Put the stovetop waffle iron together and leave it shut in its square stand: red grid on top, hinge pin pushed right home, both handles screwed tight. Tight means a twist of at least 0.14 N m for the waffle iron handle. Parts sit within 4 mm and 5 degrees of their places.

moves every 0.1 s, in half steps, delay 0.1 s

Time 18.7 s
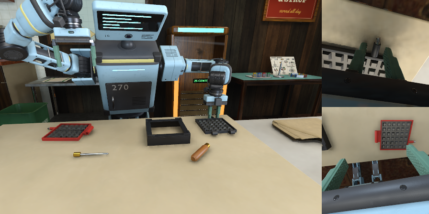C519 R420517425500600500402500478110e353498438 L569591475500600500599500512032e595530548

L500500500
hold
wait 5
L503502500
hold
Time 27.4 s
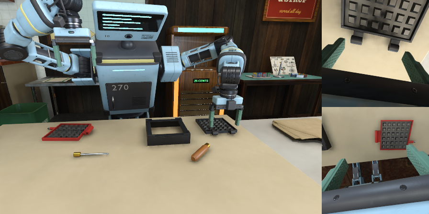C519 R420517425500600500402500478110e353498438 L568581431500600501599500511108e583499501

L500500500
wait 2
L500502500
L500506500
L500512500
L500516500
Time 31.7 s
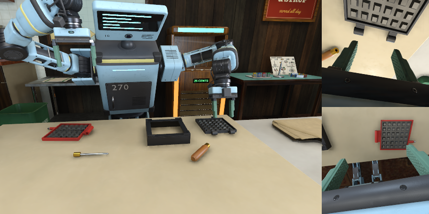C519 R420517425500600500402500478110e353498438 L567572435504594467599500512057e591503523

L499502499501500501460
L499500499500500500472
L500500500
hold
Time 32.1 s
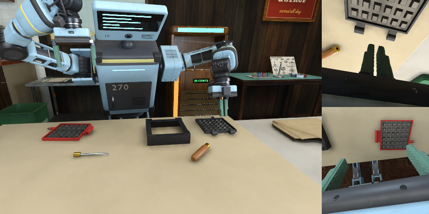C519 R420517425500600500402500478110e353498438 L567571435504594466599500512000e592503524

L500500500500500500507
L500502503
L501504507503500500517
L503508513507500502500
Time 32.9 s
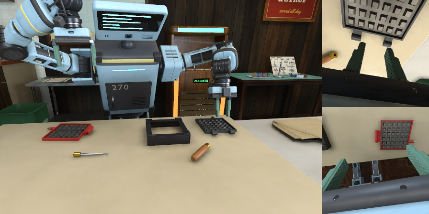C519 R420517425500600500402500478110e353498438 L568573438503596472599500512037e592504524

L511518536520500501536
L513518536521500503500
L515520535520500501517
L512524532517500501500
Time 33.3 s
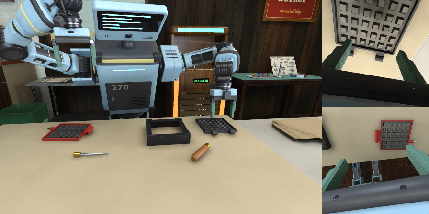C519 R420517425500600500402500478110e353498438 L571578447502599487599500512087e592505525

L508530525514500501500
L506532519510500502500
L503528513507500502500
L502520509
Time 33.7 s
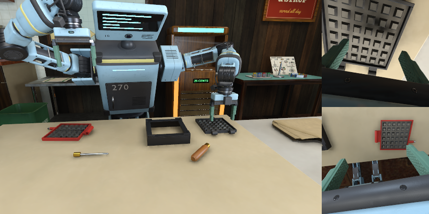C519 R420517425500600500402500478110e353498438 L573584453500600498599500512094e592506525

L500512506
L498506504
hold
hold
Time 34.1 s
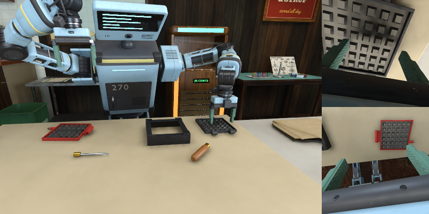C519 R420517425500600500402500478110e353498438 L573587454500600499599500512094e593507524

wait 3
L499502499
hold
hold
L500502500
hold
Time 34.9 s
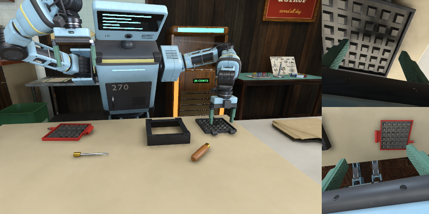C519 R420517425500600500402500478110e353498438 L573587454500600499599500512094e593507524

L499504501
hold
L499504499
hold
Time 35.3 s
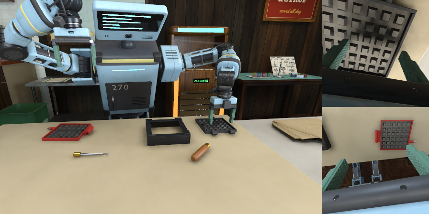C519 R420517425500600500402500478110e353498438 L572588454500600499599500512094e593507524

L501504499
L503504500
L501504501
L500504500
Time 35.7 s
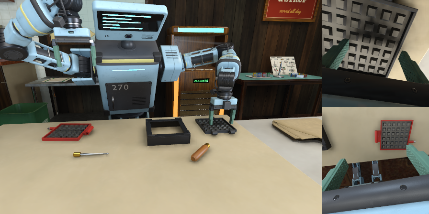C519 R420517425500600500402500478110e353498438 L573589454500600499599500512094e593507524

L497504500
L500500500
L500500500
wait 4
L501484501500500500471
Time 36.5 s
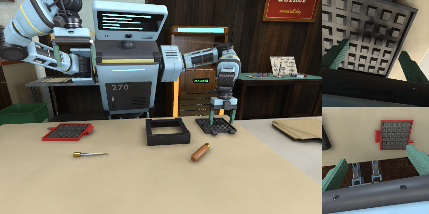C519 R420517425500600500402500478110e353498438 L573589454500600499599500512094e593507523

L507468502500500500460
L520468501500500500460
L528480505503500500460
L520490504501500501460
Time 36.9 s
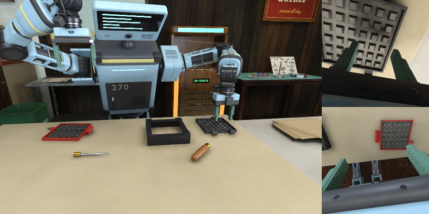C519 R420517425500600500402500478110e353498438 L576583454500600500599500512054e593507526

L507498499500500500460
L501500499499500499467
hold
L500500500500500500500
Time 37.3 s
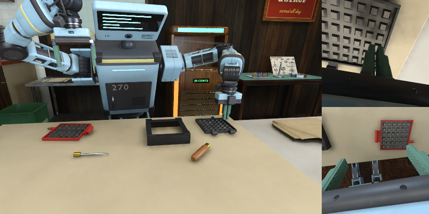C519 R420517425500600500402500478110e353498438 L577583454500600500599500512000e593507527

hold
L497500500 B500501500
L493500498 B500503500
L490500498 B500505500
L487500498 B500506500
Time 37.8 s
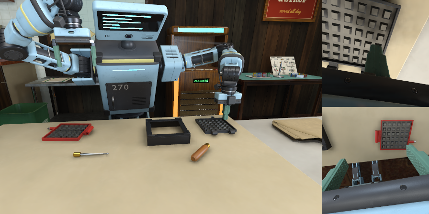C519 R420517425500600500402500478110e354498438 L577582454500600500599500512000e593507527

L485500498 B500508500
L482500495 B500510500
L479500494 B500511500
L475500496 B500512500
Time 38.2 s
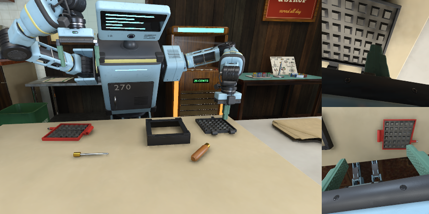C519 R423517425500600500402500478110e357498439 L577582454500600500599500512000e596505526

L471500494 B500513500
L472500493 B500514501
L471500494 B500515501
L468500494 B500516500
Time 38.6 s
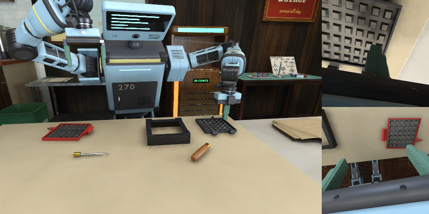C519 R430517427500600500402500478110e363498440 L577582454500600500599500512000e601503524

L469500492 B500516500
L469500492 B500516500
L468500494 B500515500
L469500492 B500515500
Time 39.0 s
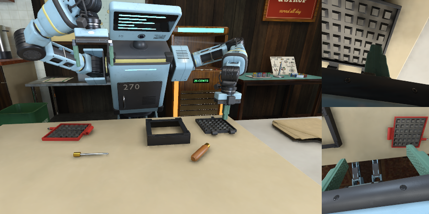C519 R437517428500600500402500478110e370498441 L577582454500600500599500512000e606500521

L469500492 B500515500
L473500494 B500514500
L475500496 B500512500
L476500494 B500511500
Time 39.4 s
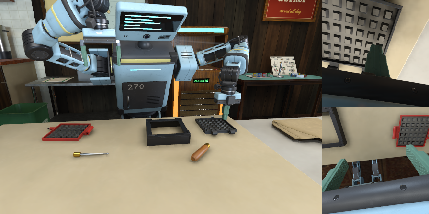C519 R443517430500600500402500478110e376498443 L577583454500600500599500512000e610498517

L479500494 B500510500
L483500496 B500509501
L487500498 B500507501
L490500498 B500505500
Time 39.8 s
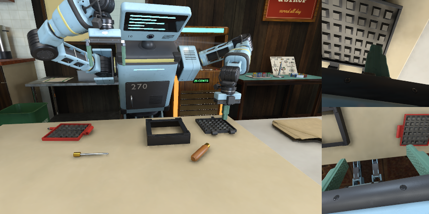C519 R448517431500600500402500478110e381498444 L577583454500600500599500512000e613496515

L493500498 B500503500
hold
hold
hold
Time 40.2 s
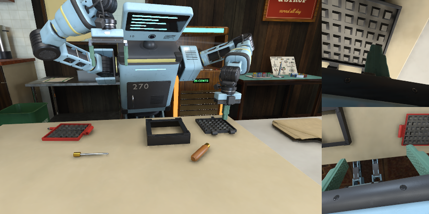C519 R449517431500600500402500478110e382498444 L577583455500600500599500512000e613496514

R506502500
R513506502501500499492e503490503
R525516504500500497500e504484504 L503500500500500503500
R535524506499502496488e511486501 L506500500500500506500
R549532510500502494500e520494493 L508502501500500506500
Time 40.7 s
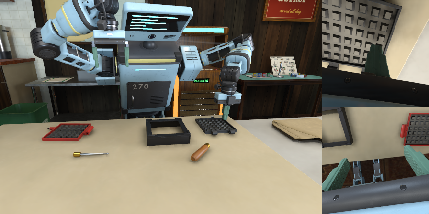C519 R452519431501600500402501478102e383496444 L577583455499600500599501512000e614496515

R562538512502502493488e528502486 L510502499500500506500
R570544516502504493500 L510502499498500507500
R574546517502504490489 L510502502499500508500
R577548517502502490500 L510502502499500508500
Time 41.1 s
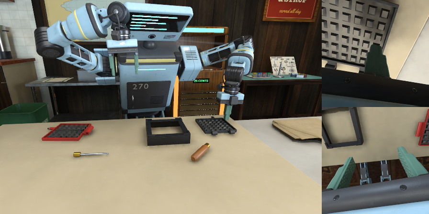C519 R463526434505600501402505480081e389496442 L579583454495600499599505512000e616498518

R576550516501502492488 L511502501499500508500
R577552515501502492500 L511502501499500508500
R577552515502502490489e549516483 L510502502498500507500
R579550513502504490500 L508502501498500507500
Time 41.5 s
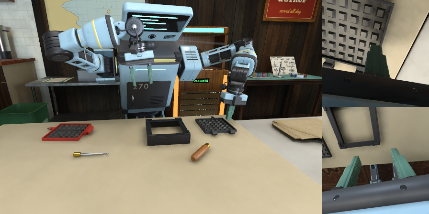C519 R482538438512599502402512482057e400501437 L581583455488599499599512512000e618501521

R579548510502504490488 L508502501499500508500
R580546512501502489500 L510502502499500508500
R579546513499504490489 L510502502499500508500
R578548516501504492500 L510502502499500508500
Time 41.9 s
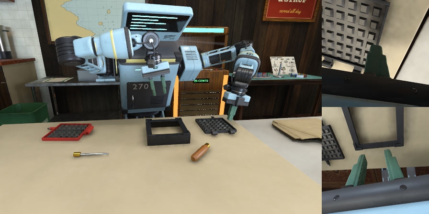C519 R500549441519598503403519485034e413505433 L583584455482598498598518512000e619504524

R580548515502502490488e561520497 L511502501498500507500
R579548513502502490500e561522499 L510502499499500508500
R579550513502504490490 L510502499499500508500
R579552513501504492500 L511504501498500507500
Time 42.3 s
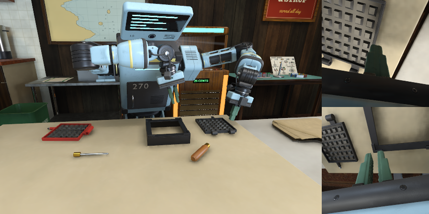C519 R515559444524597503404525487011e427510433 L585584455476597497596524512000e621506527

R577550512501502492500 L510502502498500507500
R571554514 L506508500500500506500
R563558517 L501512499
R549562513499500499500e550528514 L500516500500500503500
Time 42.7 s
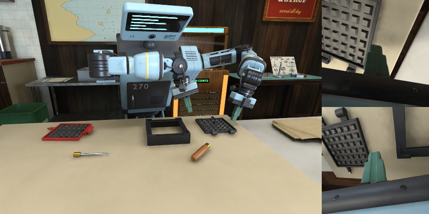C519 R534572448530595504405530489000e442519434 L587585456470595496595530511000e621509529

R535562509 L499518501
R520554504 L499516501
R509544498 L499514501
R503530497 L500508500
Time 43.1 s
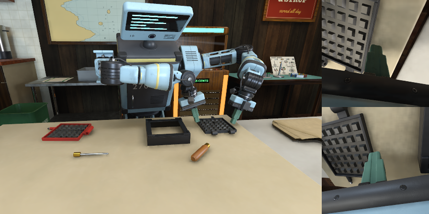C519 R543585450530595504405531489000e450525437 L587589456469595496594531511000e622510528

R503518500 L500504500
R501508501
hold
hold
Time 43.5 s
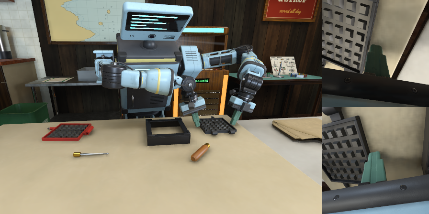C519 R543590450531595504406531489000e451528437 L587590456469595496594531511000e622510527

R501504499 L497502500
R503506500 L494504500
R501506501 L494506500
R501506501 L496504498
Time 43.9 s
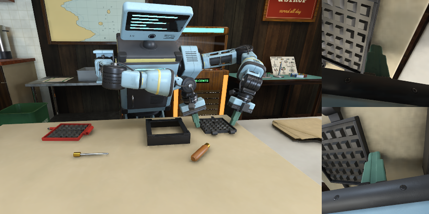C519 R544591450531595504406531489000e451529437 L587591456469595496594531511000e621510527

hold
hold
hold
R504500499 L496500501
R510500499 L492500499
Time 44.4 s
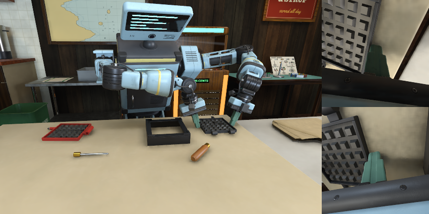C519 R544591450531595504406531489000e451529437 L586591455469595496594531511000e621510527

R513500502 L487500498
R515500502 L485500498
hold
hold
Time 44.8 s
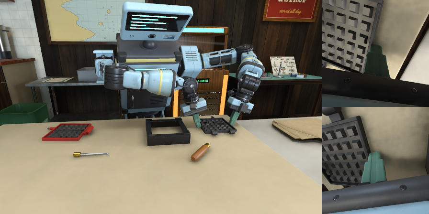C519 R545591450529596504405529489000e453529438 L585591455471596496595529512000e621509526

L486502499
R514500504
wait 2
R515496502 L485496498
R515488502 L485490498
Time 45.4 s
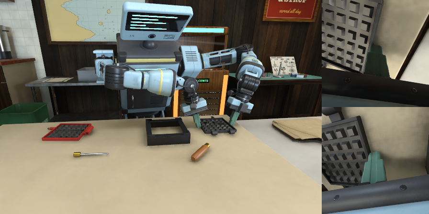C519 R545591450528596504405529489000e453529438 L585591455471596496595529512000e621509526

R514482504 L486482499
R514476506 L486478499
R515478508 L483482499
hold
